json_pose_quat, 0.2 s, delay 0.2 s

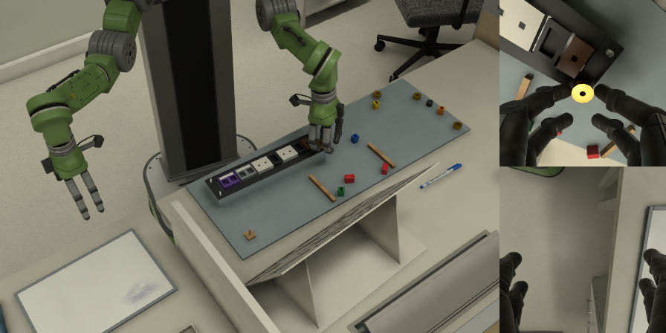R 407 -428 92, 0 0 -100, 97 25 0, 126, tips 18 -74 147, 18 74 147, -18 74 147, -18 -74 147. L 471 196 70, 10 9 -99, -66 75 0, 23, tips 19 19 146, 18 -20 146, -18 -18 146, -18 18 146. Base. Camera 1370 -361 1129, -63 24 -74, 37 93 -2
{"right": {"position": [0.407, -0.428, 0.092], "rotation": [0.001, 0.610, 0.792, 0.001], "gripper": 0.126, "thumb": [0.018, -0.074, 0.147], "index": [0.018, 0.074, 0.147], "middle": [-0.018, 0.074, 0.147], "ring": [-0.018, -0.074, 0.147]}, "left": {"position": [0.471, 0.196, 0.070], "rotation": [0.065, -0.353, 0.933, 0.024], "gripper": 0.023, "thumb": [0.019, 0.019, 0.146], "index": [0.018, -0.020, 0.146], "middle": [-0.018, -0.018, 0.146], "ring": [-0.018, 0.018, 0.146]}, "base": [0.000, 0.000, 0.000]}

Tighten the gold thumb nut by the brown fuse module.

{"left": {"position": [0.457, 0.202, 0.070], "rotation": [0.045, -0.751, 0.657, 0.052], "gripper": 0.022, "thumb": [0.019, 0.018, 0.146], "index": [0.018, -0.019, 0.146], "middle": [-0.018, -0.019, 0.146]}}
